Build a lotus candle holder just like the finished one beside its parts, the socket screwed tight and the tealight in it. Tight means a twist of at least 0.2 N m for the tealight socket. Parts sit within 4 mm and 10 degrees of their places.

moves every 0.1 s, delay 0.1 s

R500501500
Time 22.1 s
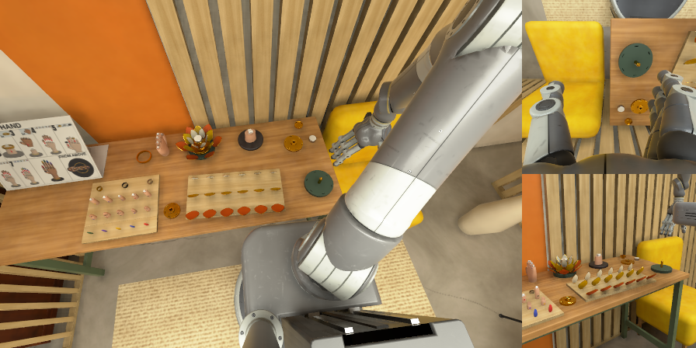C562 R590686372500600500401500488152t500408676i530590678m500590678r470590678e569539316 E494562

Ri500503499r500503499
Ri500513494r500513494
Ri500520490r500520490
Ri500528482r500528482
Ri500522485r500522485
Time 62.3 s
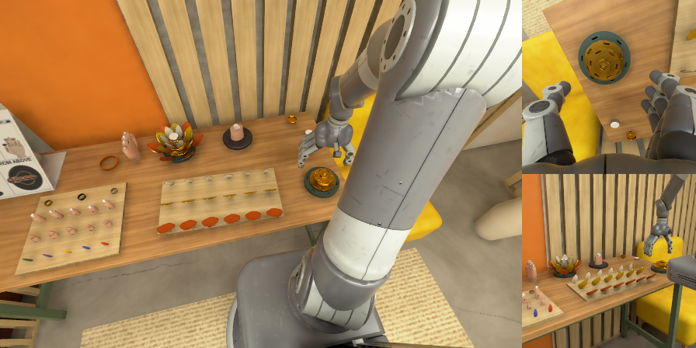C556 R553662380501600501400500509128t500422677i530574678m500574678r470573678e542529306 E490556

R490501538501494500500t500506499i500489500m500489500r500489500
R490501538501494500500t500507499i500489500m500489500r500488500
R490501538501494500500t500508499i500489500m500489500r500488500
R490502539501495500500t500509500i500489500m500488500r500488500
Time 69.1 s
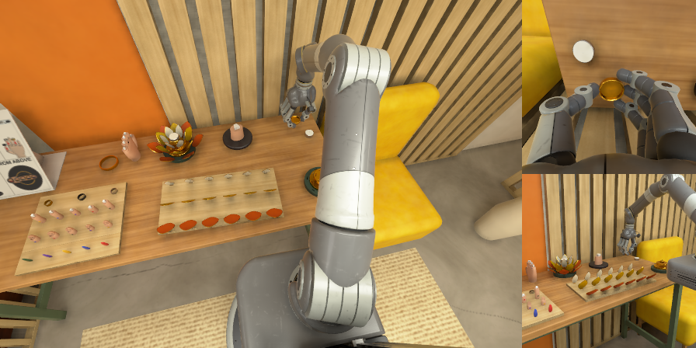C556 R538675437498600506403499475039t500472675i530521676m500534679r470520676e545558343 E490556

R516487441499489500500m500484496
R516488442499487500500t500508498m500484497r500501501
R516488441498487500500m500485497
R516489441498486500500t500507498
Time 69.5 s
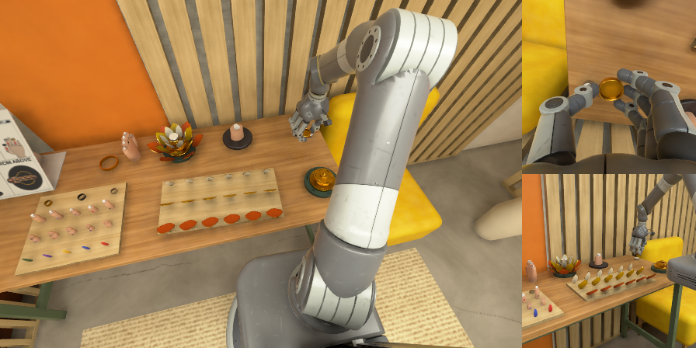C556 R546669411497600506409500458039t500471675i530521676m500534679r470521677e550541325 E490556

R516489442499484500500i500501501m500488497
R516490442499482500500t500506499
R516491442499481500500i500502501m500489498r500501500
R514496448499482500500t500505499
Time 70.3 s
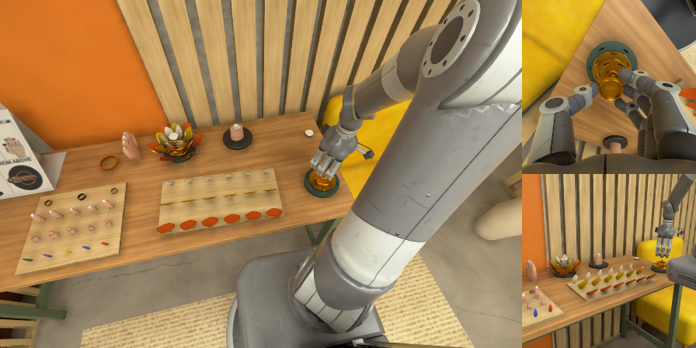C556 R557665370495600505436501423040t500470676i530524677m500534679r470523677e551528298 E490556

Rm500488497r500501500
Rt500505498
Rt500506498
R500501500t500508498i500499500m500488497r500499500
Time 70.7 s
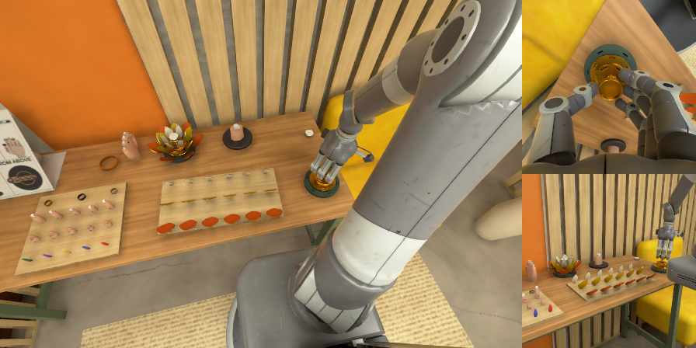C556 R557667370495600504436500423040t500469676i530524677m500533679r470524677e552528299 E490556

Rt500511497i500497499m500487497r500497499
Rt500512496m500486496
hold
Rt500510497m500487497
Rt500509498m500485496
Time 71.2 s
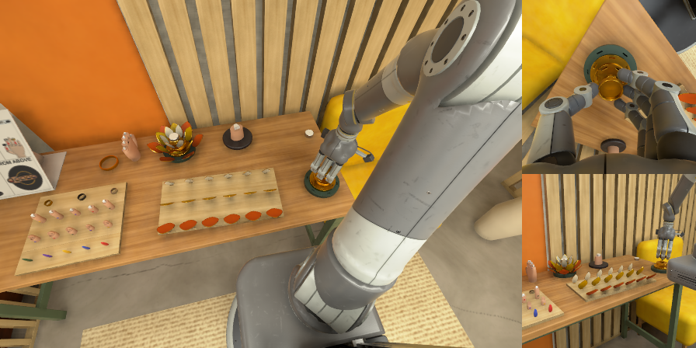C556 R557667370495600504436500423039t500471675i530522676m500534679r470521676e551528299 E490556

R500502500
R500504500499500502500
R500504500498500502500
R499504501t500508498m500487497
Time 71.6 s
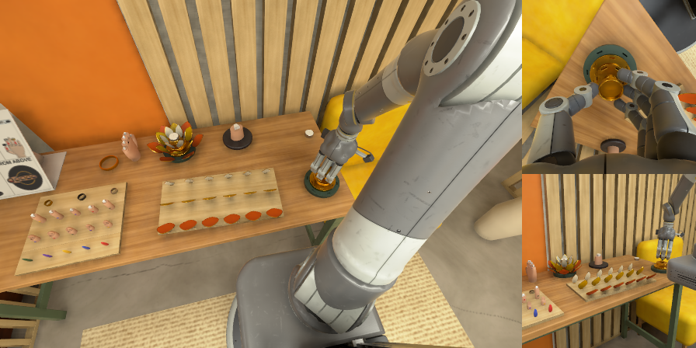C556 R557668370494600503436498423039t500471676i530522676m500533679r470521676e553529300 E490556

R498504501i500501500m500488497
R499503501m500487497r500501500
R500503500t500507498
R500503500m500486497
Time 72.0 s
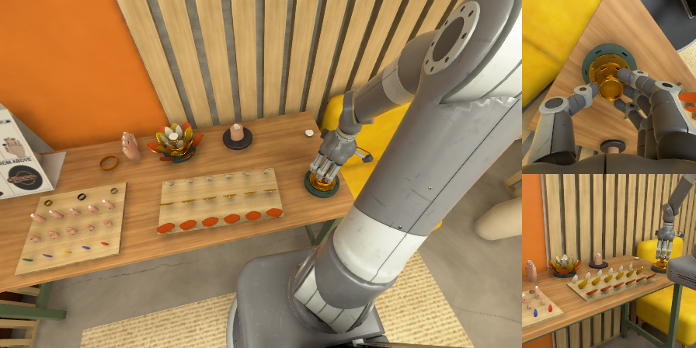C556 R557669370493600502436497423039t500471676i530522676m500533679r470521676e553529301 E490556

R500503500
Rt500509497i500499500r500499500
R500502500m500485496
R500502500
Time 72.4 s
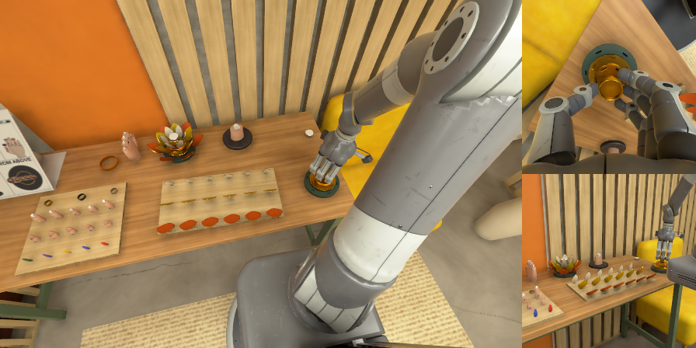C556 R557670370493600502436497423039t500471676i530522676m500533679r470521676e553530302 E490556

Rt500509498
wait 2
R500501499500521500500t500508498m500487497
R500501499500542500500t500507498i500501500m500488497r500501500
R500501499500548500500
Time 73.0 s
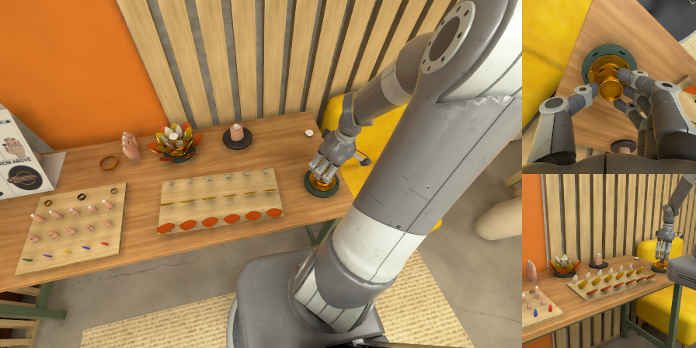C556 R557670370494600504415497447039t500470676i530522676m500533679r470521676e551529301 E490556

R500502499500547500500m500487497
R499502499500545500500m500486497
R499501499500544500500t500508498
R499501500500544500500
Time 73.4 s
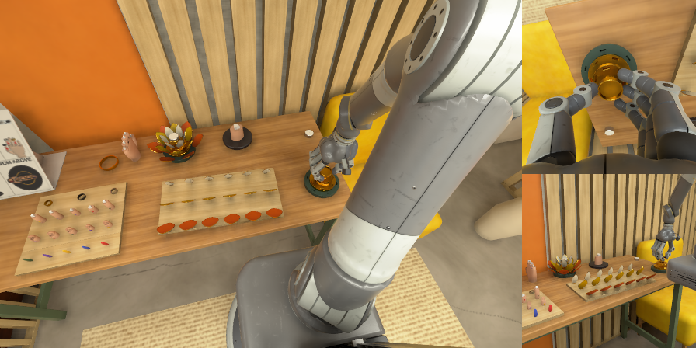C556 R557670369498600507401497515039t500470676i530522676m500533679r470522676e546528301 E490556

R499501500500544500500
R499502500500544500500
R499502500500543500500
R499501500500543500500
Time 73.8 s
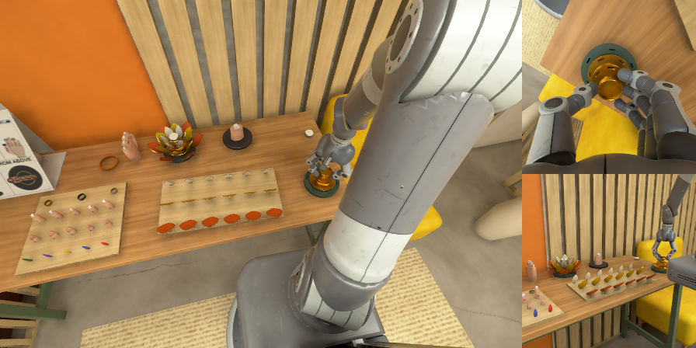C556 R557670369502600506432497574039t500470676i530522676m500532679r470522676e541527301 E490556

R499501501500544500500
R499502501500544500500
R499502501500545500500
R499501501500547500500
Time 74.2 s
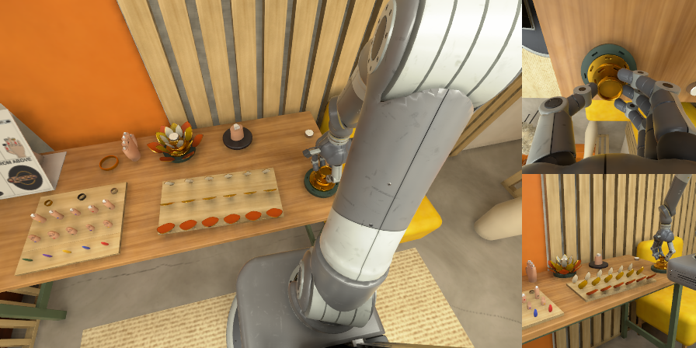C556 R556670369506600503495497600039t500469676i530522676m500532679r470522676e537528303 E490556

R499501502500548500500
R499502502500541500500
R500502502500522499500
R500501501
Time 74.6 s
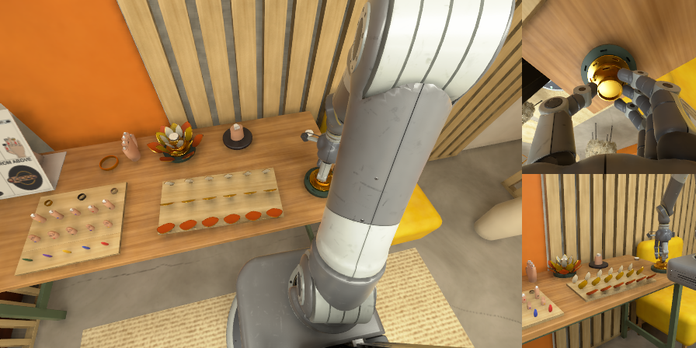C556 R556670369507600499549497587039t500469676i530522676m500532679r470522676e534529306 E490556

hold
hold
R500502502500523500500
R500502502500547500500
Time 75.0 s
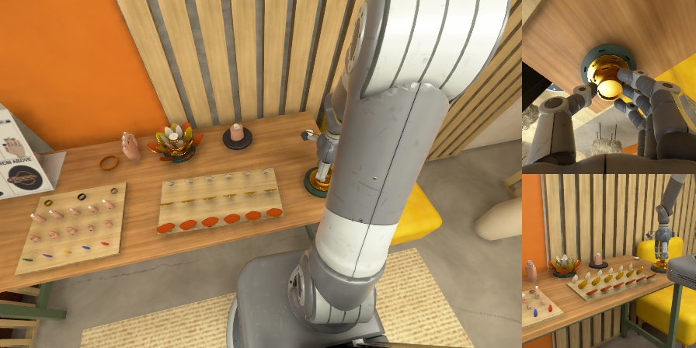C556 R556670369507600498561497579039t500469676i530522676m500532679r470522676e533529306 E490556

R500502502500554500500
R500501502501555500500
R500501502501555500500
R501502502500555500500
